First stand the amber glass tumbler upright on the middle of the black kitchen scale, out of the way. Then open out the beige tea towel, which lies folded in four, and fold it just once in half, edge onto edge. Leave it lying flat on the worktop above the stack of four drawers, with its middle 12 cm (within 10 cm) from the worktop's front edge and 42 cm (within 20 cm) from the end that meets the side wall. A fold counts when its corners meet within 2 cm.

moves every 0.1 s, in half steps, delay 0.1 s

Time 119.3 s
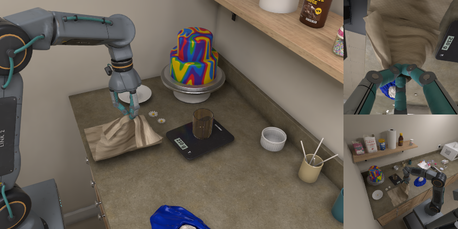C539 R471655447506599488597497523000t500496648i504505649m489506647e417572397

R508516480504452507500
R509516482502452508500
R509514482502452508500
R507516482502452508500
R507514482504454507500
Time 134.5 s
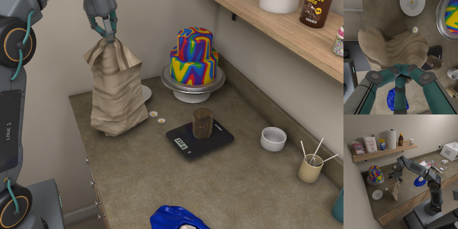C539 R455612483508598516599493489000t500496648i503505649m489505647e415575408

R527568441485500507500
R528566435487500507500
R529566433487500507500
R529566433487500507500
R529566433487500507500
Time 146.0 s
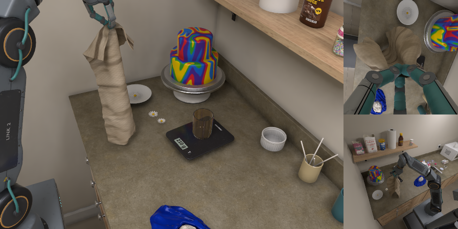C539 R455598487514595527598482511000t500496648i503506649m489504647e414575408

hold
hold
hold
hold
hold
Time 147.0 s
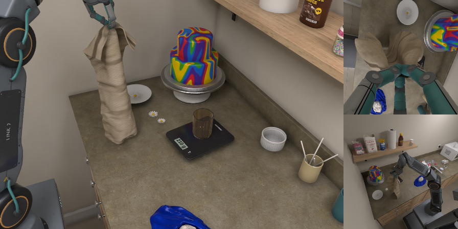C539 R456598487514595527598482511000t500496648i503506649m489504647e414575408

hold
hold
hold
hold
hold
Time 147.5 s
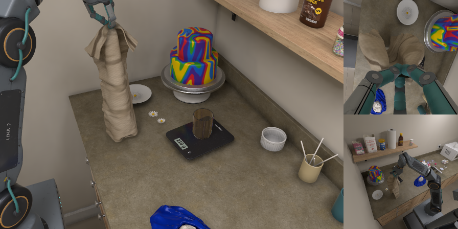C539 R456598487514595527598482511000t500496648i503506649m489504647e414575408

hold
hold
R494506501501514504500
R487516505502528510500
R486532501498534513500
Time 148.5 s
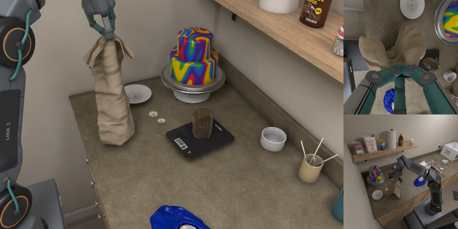C539 R455610484509598517599493492000t500496648i503505649m489504647e415575408

R526574438481500508500
R529572433485500507500
R530570429487500507500
R530570429489500506500
R530570429489498506500
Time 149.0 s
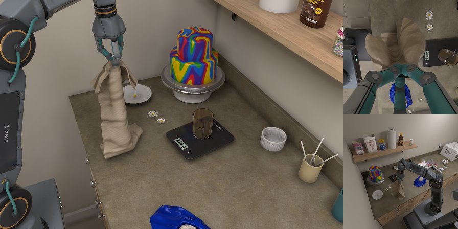C539 R460624473503600506600497493000t500496648i503505649m489504647e416574404

R530570429491494504500
R530570429495488503500
R530572429498484500500
R530572429498482500500
R528572429500480500500
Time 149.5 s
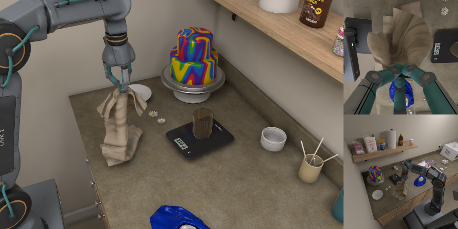C539 R466641457500600500600500500000t500496648i503506649m489504647e416572396

R530570429500478500500
R530566427500476500500
R529554431502470500500
R526542436504462499500
R524530440504456499500
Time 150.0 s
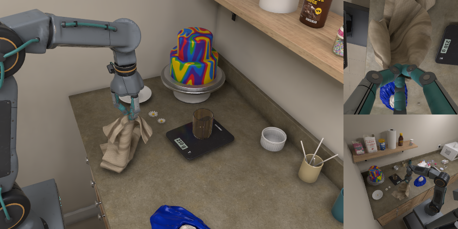C539 R472655442499600501598501517000t500496648i503506649m489504647e416571391

R524526440504454499500
R526522440506452499500
R526522440506452501500
R526520440506452501500
R523520442504454501500
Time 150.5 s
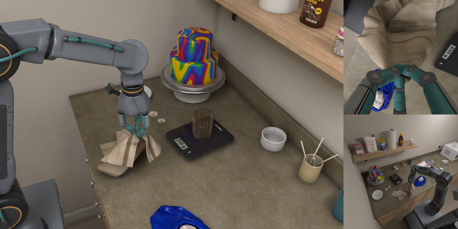C539 R477660430498600505587499549000t500496648i503506649m489504647e417570387

R518514458504466499500
hold
hold
hold
hold
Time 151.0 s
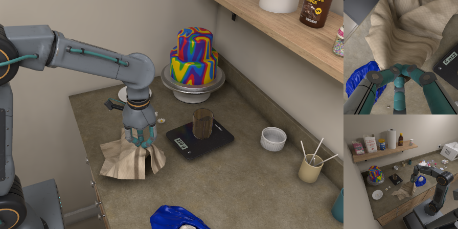C539 R480663424497600507577498564000t500496648i503506649m489504647e418570385

hold
hold
hold
hold
R498498500
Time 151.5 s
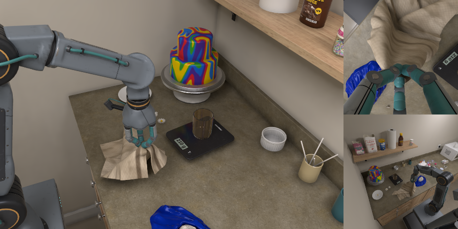C539 R480663424497600507577498564000t500496648i503506649m489504647e418570385

hold
hold
hold
hold
hold
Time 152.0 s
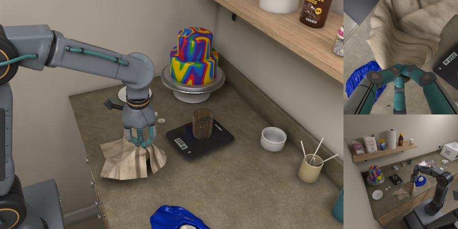C539 R480663424497600507577498564000t500496648i503506649m489504647e417570385

hold
hold
hold
hold
R499476504498514500500
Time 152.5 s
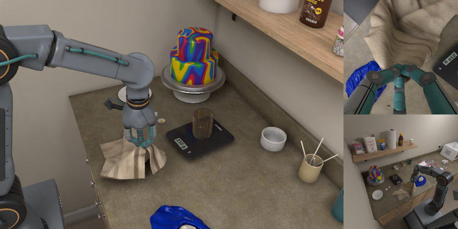C539 R480663424497600507577498564000t500496648i503506649m489504647e417570385

R498450511496530499500
R495430515494542499500
R493424516492546500500
R493424516492546500500
R495422515494546499500
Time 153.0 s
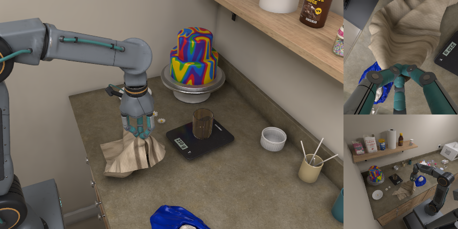C539 R479652426499600503589499545000t500496648i503506649m489504647e414570385

R495420515496546499500
R495414515498546498500
R495410513500548498500
R495406513502548498500
R494404511502548498500
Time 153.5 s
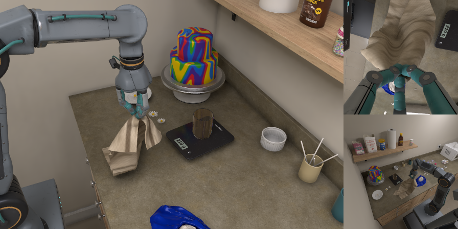C539 R478637429501600501599499516000t500496648i503506649m489504647e413569385

R494402511504546497500
R494404509505540495500
R495406507509534492500
R496408503514526487500
R496408501517520482500
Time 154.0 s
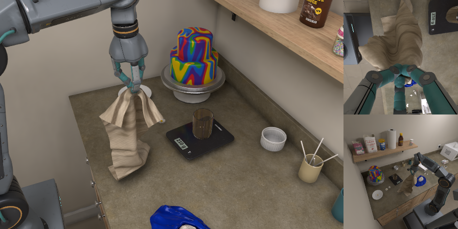C539 R477615432506600504598495483000t500496648i503506649m489504647e411569384

R497408496518518480500
R497414496518514480500
R499438496513510485500
R500466498
hold
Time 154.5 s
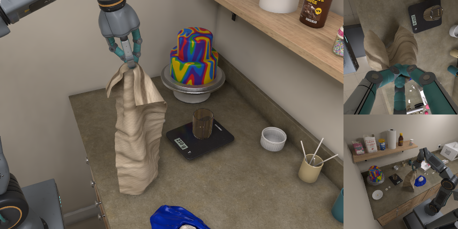C539 R477599432518597513595486472000t500496648i503506649m489504647e407568381

hold
hold
hold
hold
hold
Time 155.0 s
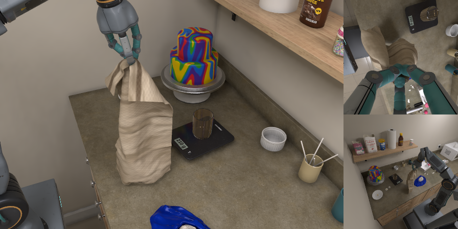C539 R477598432520597514595485471000t500496648i503506649m489504647e406568381

hold
hold
hold
hold
hold
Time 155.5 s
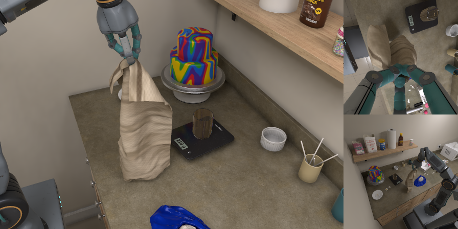C539 R477598432520597514595485471000t500496648i503506649m489504647e406568381

hold
hold
hold
hold
hold
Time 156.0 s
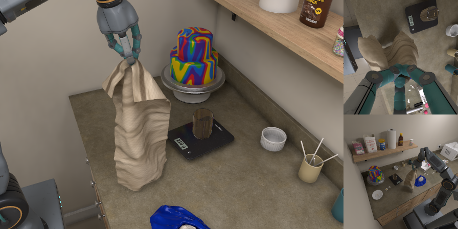C539 R477598432520597514595485471000t500496648i503506649m489504647e406568381

hold
hold
hold
hold
hold
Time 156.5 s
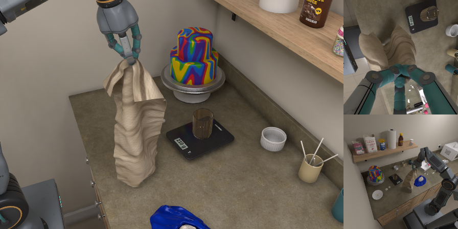C539 R477598432520597514595485471000t500496648i503506649m489504647e406568381

hold
hold
hold
hold
hold
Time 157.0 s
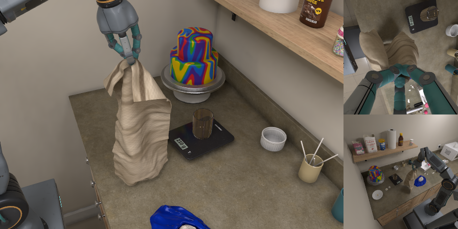C539 R477598432520597514595485471000t500496648i503506649m489504647e406568381

hold
hold
hold
hold
hold
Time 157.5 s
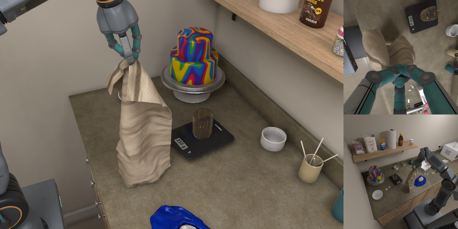C539 R477598432520597514595485471000t500496648i503506649m489504647e406568381

hold
hold
hold
hold
hold
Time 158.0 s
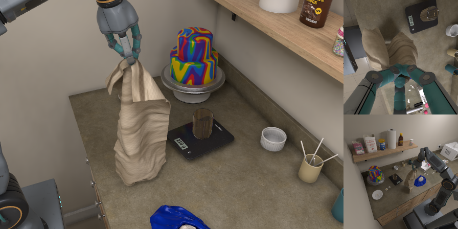C539 R477598432520597514595485471000t500496648i503506649m489504647e406568381

hold
hold
hold
hold
hold
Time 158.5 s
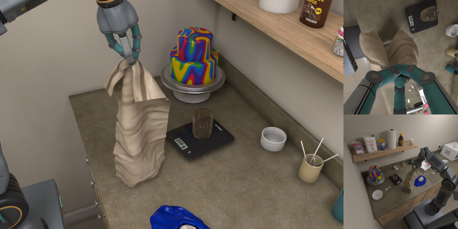C539 R477598432520597514595485471000t500496648i503506649m489504647e406568381

hold
hold
hold
hold
hold
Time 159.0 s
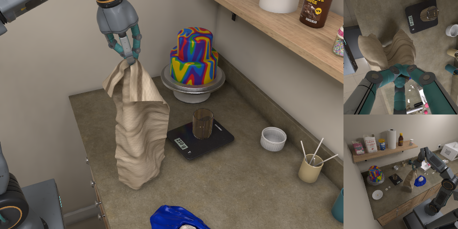C539 R477598432520597514595485471000t500496648i503506649m489504647e406568381

hold
hold
hold
hold
hold
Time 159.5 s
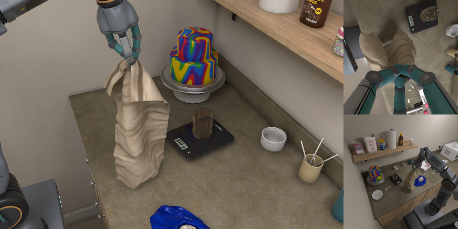C539 R477598432520597514595485471000t500496648i503506649m489504647e406568381

hold
hold
hold
hold
hold
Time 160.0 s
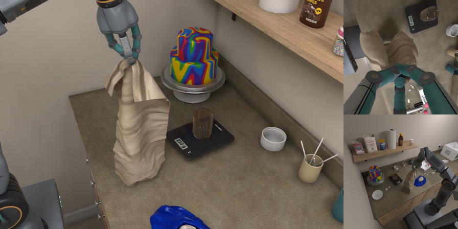C539 R477598432520597514595485471000t500496648i503506649m489504647e406568381

hold
hold
hold
hold
hold
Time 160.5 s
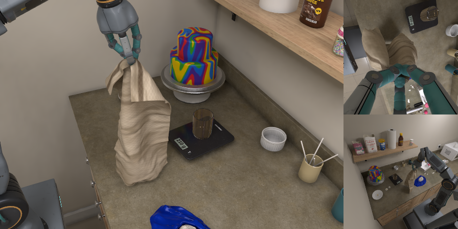C539 R477598432520597514595485471000t500496648i503506649m489504647e406568381

hold
hold
hold
hold
hold
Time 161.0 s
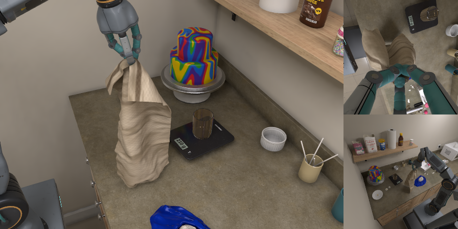C539 R477598432520597514595485471000t500496648i503506649m489504647e406568381

hold
hold
hold
hold
hold
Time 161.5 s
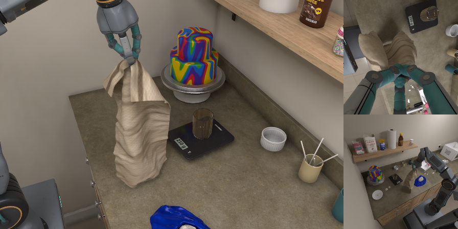C539 R477598432520597514595485471000t500496648i503506649m489504647e406568381

hold
hold
hold
R510500471498500500500
R523504444496498499500
